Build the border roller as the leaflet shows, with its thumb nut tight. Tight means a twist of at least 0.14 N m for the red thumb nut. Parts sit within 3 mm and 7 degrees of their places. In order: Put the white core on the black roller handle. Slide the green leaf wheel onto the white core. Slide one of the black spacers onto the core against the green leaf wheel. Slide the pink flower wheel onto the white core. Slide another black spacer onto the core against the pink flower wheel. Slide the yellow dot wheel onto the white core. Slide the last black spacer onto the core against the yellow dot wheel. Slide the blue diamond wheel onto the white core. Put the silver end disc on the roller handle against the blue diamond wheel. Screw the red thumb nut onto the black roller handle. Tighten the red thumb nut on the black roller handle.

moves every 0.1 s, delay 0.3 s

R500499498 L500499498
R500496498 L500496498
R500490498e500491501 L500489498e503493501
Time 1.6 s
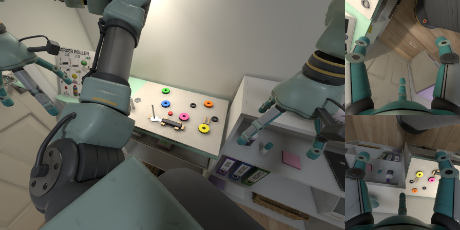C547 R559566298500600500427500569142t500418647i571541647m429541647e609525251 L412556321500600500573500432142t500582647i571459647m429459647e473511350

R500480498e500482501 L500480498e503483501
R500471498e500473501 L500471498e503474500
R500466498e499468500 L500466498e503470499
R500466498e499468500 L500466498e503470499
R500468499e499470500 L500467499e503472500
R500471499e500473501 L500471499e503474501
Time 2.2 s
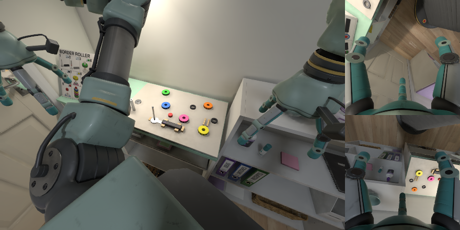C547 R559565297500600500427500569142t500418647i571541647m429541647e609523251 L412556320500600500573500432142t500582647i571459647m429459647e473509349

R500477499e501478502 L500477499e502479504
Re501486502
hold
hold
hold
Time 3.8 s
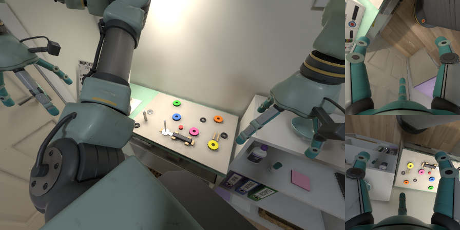C547 R559566298500600500427500569142t500418647i571541647m429541647e605525257 L411557321500600500573500432142t500582647i571459647m429459647e468511353

B508548539
B507540533
L501497496 B506530525
B504519516
hold
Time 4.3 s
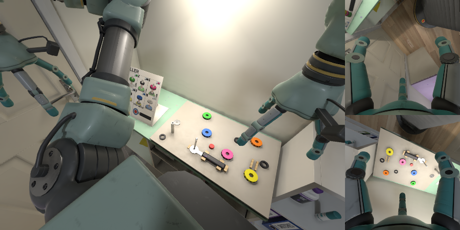C547 R559566297500600500427500569142t500418647i571541647m429541647e608525253 L412557320500600500573500432142t500582647i571459647m429459647e471510350

hold
hold
hold
hold
hold
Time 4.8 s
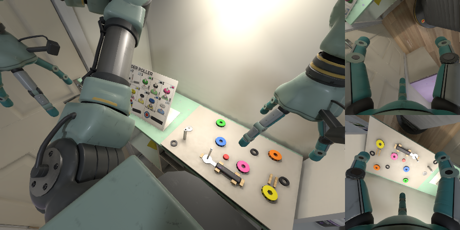C547 R560566297500600500427500569142t500418647i571541647m429541647e610525250 L413556319500600500573500432142t500582647i571459647m429459647e474510349

hold
hold
hold
hold
hold
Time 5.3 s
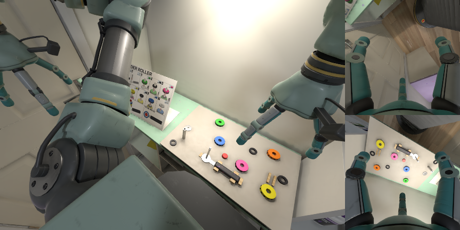C547 R559566298500600499427500569142t500418647i571541647m429541647e609525251 L412557321500600499573500432142t500582647i571459647m429459647e474511349

R499499499
hold
Lt500499500i499501500m501500500
R501500498500496500500 L508495493493498500500t500491500i492505500m508505500
R504502497501489500500 L519490484483495500500t500488500i490506500m510506500
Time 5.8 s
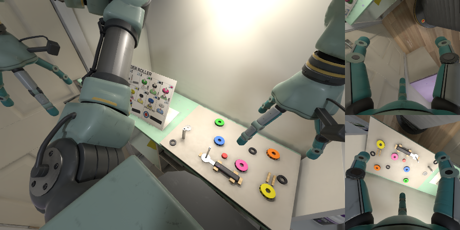C547 R559566298500600500427500569142t500418647i571541647m429541647e609525252 L412557321500600500573500432142t500582647i571459647m429459647e473511350

R507506497501482500500 L531483476473491500500t500489500i490505500m510506500
R511511497500479500500 L538477471466487502500t500492500i490505500m509505500
R515516498500477500500 L541470469462483505500t500494500i490506500m510505500
R518521497500476500500 L542465470462481507500t500495500i491506500m510505500
R521524497500475500500 L543461471463478510500t500495500i491506500m509506500
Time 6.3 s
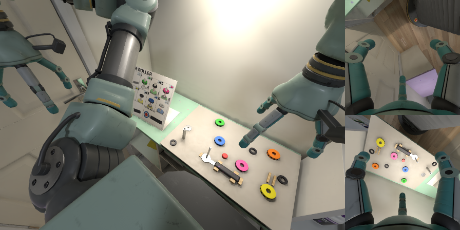C547 R560567297500600500421500561142t500418647i571541647m429541647e610525251 L417554317500599485576490436124t500570647i561465647m439465647e478514351

R523527496500474500500 L545458473465477513500t500493500i490506500m509506500e529535502
R525529496500474500500 L549456475467475515500t500492500i490505500m510506500e528535501
R527531496500473500500 L553456478470473517500t500491500i490506500m510506500e525533500
R529533496501473500500 L559458480473471519500t500492500i490506500m510506500e522531499
R529534496501473500500 L564460482476469521500t500492500i490506500m511506500
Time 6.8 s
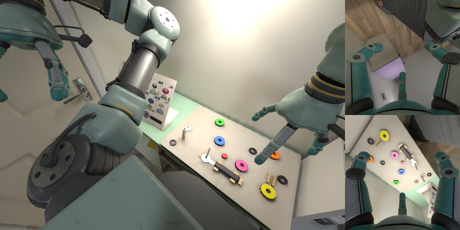C547 R567575297500600500405500532142t500418647i571541647m429541647e614529246 L434541304502579439591474468096t500560647i546474647m453473647e491528353

R529533496501472500500 L568465485480468521500t500492500i489506500m511506500
R528532497500472500500 L572471487485466522500t500489500i489506500m511506500
R526530497500471500500 L575481490491466521500t500488500i493504500m507504500e500523503
R525528497500472500500 L577491491497466521500t500487500i495503500m505503500e493523506
R522525497500471500500 L578504494504467520500t500487500i496502500m504502500e476524512
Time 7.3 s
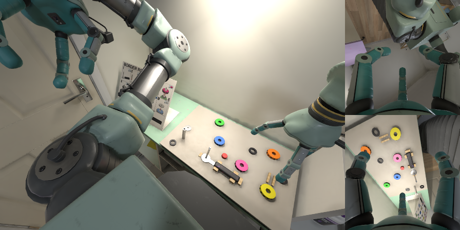C547 R578589296500600500400500494142t500418647i571541647m429541647e620536240 L458523296513554417599496513063t500547647i531482647m469482647e498540353

R519521498501471499500 L577516498511469518500t500497499i494503498m506503498e456520517
R514516498501471499500 L572529504517473517500t500490496i485508493m515509493e446514518
R510512498501471499500 L565541510523478515500t500496499i496502499m504502499e444504515
R506506499500471500500 L555550518527485514500t500490498i492505497m508505497
R503503499500471500500 L547557524529492512500t500501502i508496503m492496503
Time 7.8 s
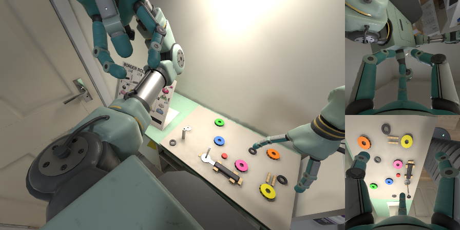C547 R589601296500600500412500452142t500418647i571541647m429541647e624542234 L492522294535560428577524559035t500530646i520488646m480488646e489549358

R501500499500471500500 L537561530529500511500t500502502e454494506
R500499499500471500500 L528564534528507511500
R500499499500471500500 L518565539526514510500
R499499499500471500500 L511566542524520509500
R499499499501471500500 L505566544521525507500
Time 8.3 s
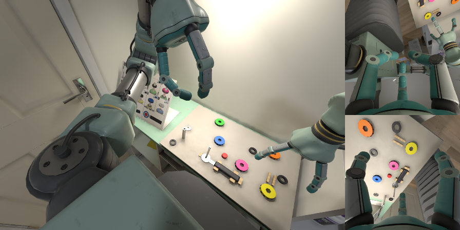C547 R591604296500600500439500421142t500418647i571541647m429541647e624540234 L514543304530587461564512576030t500525647i519489646m480489646e472547361

R499499499501471500500 L501565545518530506500
R500499498500472500500 L497565545516533505500
R500498499500473500500 L495565546514536504500
R500498499500473500500 L493566547512538503500
R499499499500473500500 L493566547511540503500
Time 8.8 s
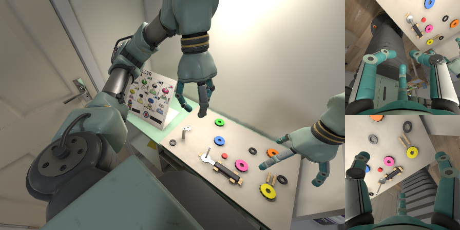C547 R591604296500600500476500403142t500418647i571541647m429541647e624538233 L518570322512598483584500555034t500525647i521488646m479488646e458550361

R499499498500474500500 L493566544510538502500
R500499498500475500500 L493567539509535501500
R500499498500475500500 L495563530507528501500
R500499498500476500500 L496555519505519501500
R500499498500476500500 L498542509503511500500
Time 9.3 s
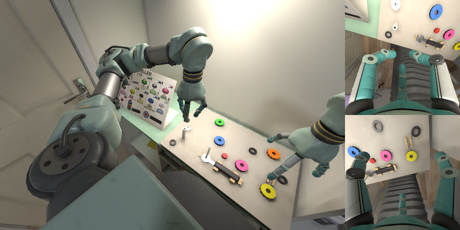C547 R591604296500600500513500401142t500418647i571541647m429541647e623536234 L515598341501600495600499506034t500525647i521488646m478488646e447556360

R500499499501477500500 L499528503
R500499499501482500500 L500516500
hold
R500498498500495500500
hold
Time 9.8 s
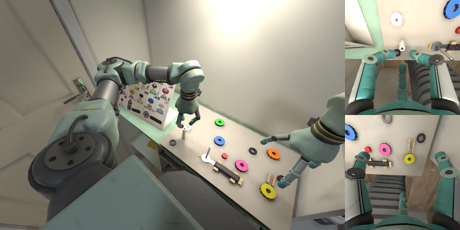C547 R591604296500600500542500409142t500418647i571541647m429541647e623535234 L514616348500600500599500484034t500525647i521488646m478488646e445562359

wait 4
R500499497 L500498497
R500498497 L500497497
R500498497 L500497497
hold
hold
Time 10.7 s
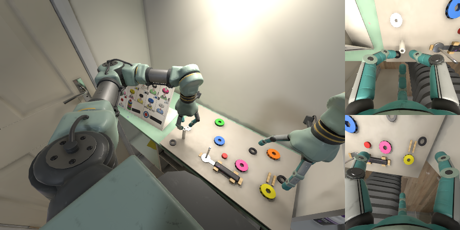C547 R591604296500600500551500414142t500418647i571541647m429541647e623534233 L514618348500600500599500483034t500525647i521488646m478488646e445563359

hold
L501509500
L501520502500501500500
L501529501
L501531500
L500527499
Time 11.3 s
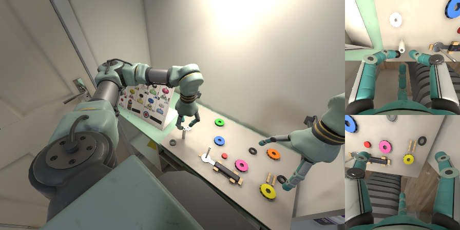C547 R591603295500600500551500414142t500418647i571541647m429541647e623534233 L514619348500600500599500483034t500525647i521488646m478488646e445563359

L500520499
L500511498
hold
hold
hold
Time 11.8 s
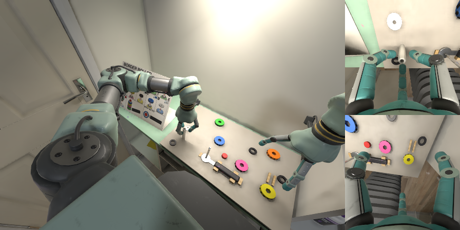C547 R591603295500600500551500414142t500418647i571541647m429541647e623534233 L514631349500600500598500483034t500525647i521488646m478488646e445570358

hold
Lt500494500i497502501m503502501
hold
Lt500494499i496502500m504502500
Lt500494500i495503500m505503500
Lt500495500i495503500m505503500
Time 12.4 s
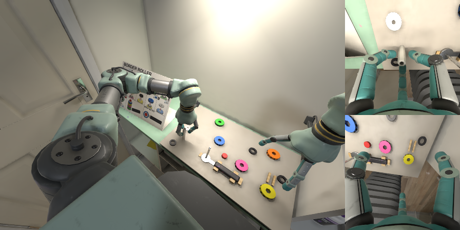C547 R591603295500600500551500414142t500418647i571541647m429541647e623534233 L514632348500600500598500482030t500522647i520488647m479489647e445570358

Lt500495500i495503500m505502500
Lt500495500i495503500m505503500
Lt500495500i495503500m505503500
Lt500498499i496502498m504502498
Lt500493496i490506494m510505494
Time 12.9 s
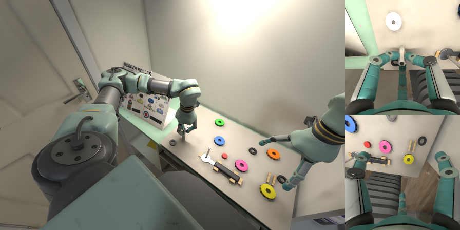C547 R591603295500600500551500414142t500418647i571541647m429541647e623534233 L514631348500600500598500482014t500513647i514492647m486492647e445570358

Lt500489493i484509490m515509490
Lt500487492i483509489m517509489
Lt500488493m516509490
hold
Lt500488494i484509490
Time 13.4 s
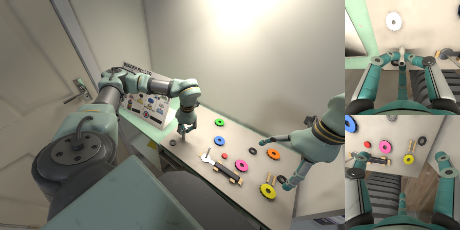C547 R591603295500600500551500414142t500418647i571541647m429541647e623534233 L514632348500600500598500482010t500512646i512493647m488493646e445570358

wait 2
L500489499
L500479498
L502468496500498500500
L506461492500497500500
L515456482500495500500
R500499498 L524453471500493500500
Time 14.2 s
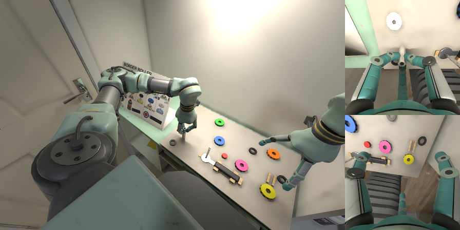C547 R591603295500600500551500414142t500418647i571541647m429541647e623534233 L514628348500600500598500482010t500512646i512493646m488493646e445567359

L531453461500492501500
L536455457500491501500e558486505
L538459454500492501500e563488502
L539464452500492500500
L537471454500493500500
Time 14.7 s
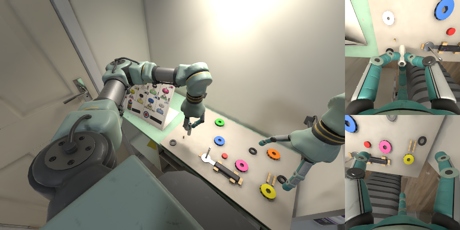C547 R591603295500600500551500414142t500418647i571541647m429541647e623534233 L522611339500600500600500491010t500512646i512493646m488493646e459560361

L533479458500494500500
L523491470500495500500
L513502481
L505509491
L501511496
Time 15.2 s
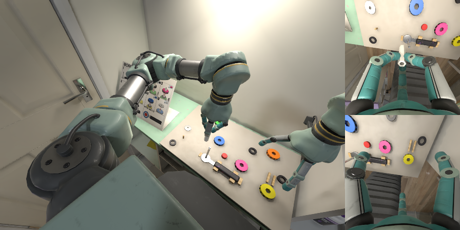C547 R591604295500600500551500414142t500418647i571541647m429541647e623534233 L536599324500600500600500500010t500512646i512493646m488493646e479557360

hold
hold
hold
hold
hold
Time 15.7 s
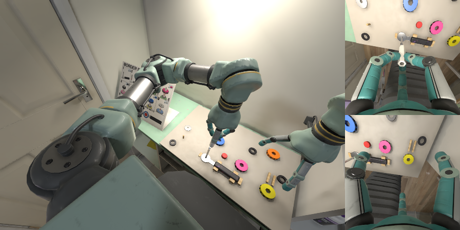C547 R591604295500600500551500414142t500418647i571541647m429541647e623534233 L539602319500600500600500503010t500512646i512493646m488493646e485559359

hold
L499500499
L499500500
hold
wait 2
L498502500
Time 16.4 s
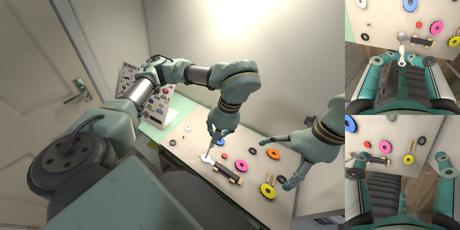C547 R591604295500600500551500414142t500418647i571541647m429541647e623534233 L539602319500600500600500503010t500512646i512493646m488493646e484559359

L497505500500498500500
L497507500500488500500
L498507500500475500500
L499505500500457500500
L500505499500442500500
L500505499500432500500e502512498
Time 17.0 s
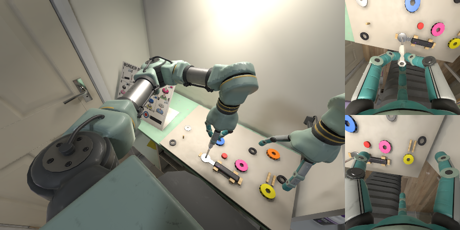C547 R591604295500600500551500414142t500418647i571541647m429541647e623534233 L539604320500600500600500510010t500512646i512493646m488493646e483561359

L500505499501431500500e501506499
L500503499501449500500e500500500
L500501499500471500500
L500499499500488500500
hold
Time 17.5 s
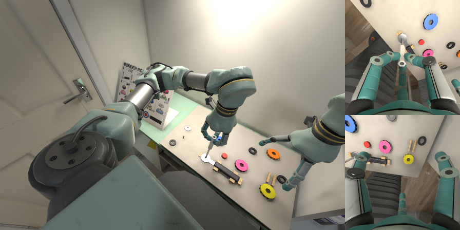C547 R591604295500600500551500414142t500418647i571541647m429541647e623534233 L539607320500600500562500579010t500512646i512493646m488493646e484566359

hold
hold
L499499499
L499506499
L499519499
L499532499
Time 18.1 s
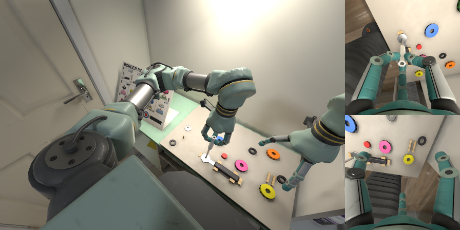C547 R591604295500600500551500414142t500418647i571541647m429541647e623535233 L539607320500600500547500588010t500512646i512493646m488493646e484566359

L499540499
L499541499
L500540499
L499534499
L499526499i485510490m515509490
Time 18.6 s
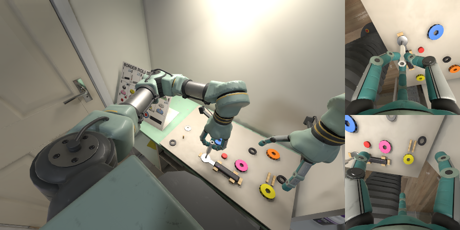C547 R591604295500600500551500414142t500418647i571541647m429541647e623535233 L539617320500600500547500588010t500512646i512493646m488493646e482571358

L499516499
hold
hold
hold
hold
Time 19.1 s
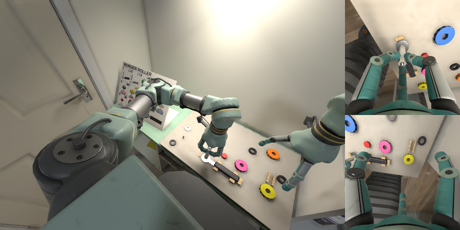C547 R591604295500600500551500414142t500418647i571541647m429541647e623535233 L539629320500600500548500588010t500512646i512494646m488493646e480580356

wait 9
R511508499t500504500i497498500m503498500 Lt500491496i488507493m511507494
R523518498t500512500i490494500m510494500 L500496499t500497499i496503498m504503498
R535530498t500512500i490494500m510494500 L502488502500498500500t500501500i501500500m499500500
R541537498t500509499i491495499m509495499 L506479509500496500500t500502500i502499500m498499500
R543542498t500506500i491495500m509495500 L514476525500491500500t500503500i503499500m498498500
R542545497t500505500i490495500m510495500 L521479541500486500500t500504499i503498499m497498499
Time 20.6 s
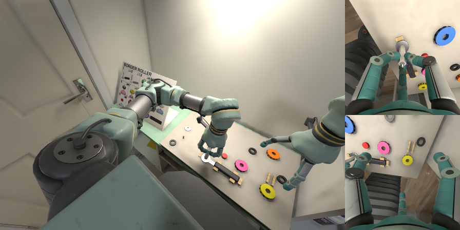C547 R594606295500600500551500414137t500424647i566538647m434538647e624536232 L539630320500600500547500588011t500513646i513494646m488493646e480580356

R537547498t500505500i490494500m510494500 L527485554500481500500t500512500i510494500m490494500
R530547498t500507500i490494500m510494500 L530490560500478500500t500519500i516490500m483491500
R520542499t500508500i490494500m510494500 L533495562500477499500t500522500i519489500m481489500
R511535499t500508500i490494499m510494499 L534498563501477499500t500515500i513492500
R505525499t500508500i490494495m510494495 L534502563501477499500m493496500
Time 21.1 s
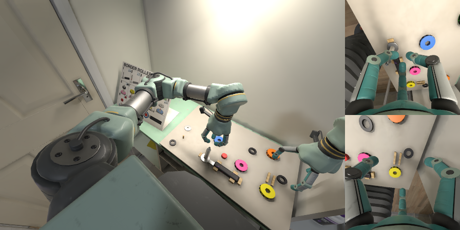C547 R610623295500600500551500414104t500436647i551529647m449529647e627547229 L545623331500600500535500594024t500520646i518490646m482490646e481574358

R501516499t500508500i490494491m510494491 L533505562501477500500
Rt500509500i489494488m510494488 L533511561501477500500t500501500
R499502499t500511495i496498494m504498494 L532517557501479500500
Rt500512491i497498495m503498495 L524525544501483500500
Rt500512488 L515528529502488500500
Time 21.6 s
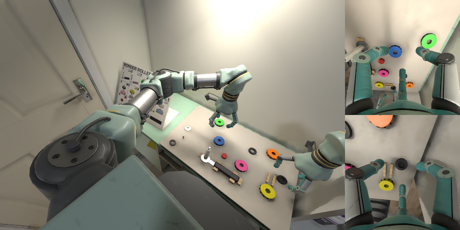C547 R616637295500600500551500414071t500449647i534520642m466520642e627555229 L559622357500600499503501600067t500541647i536480647m464479646e488571356

Rt500509494i497498498m503498498 L507526514502493499500
Rt500508500i491495495m510495495 L503519505
Rt500499501i500500499m500500499
Rt500500496i502501500m498501500
Rt500498497i504503502m495503502
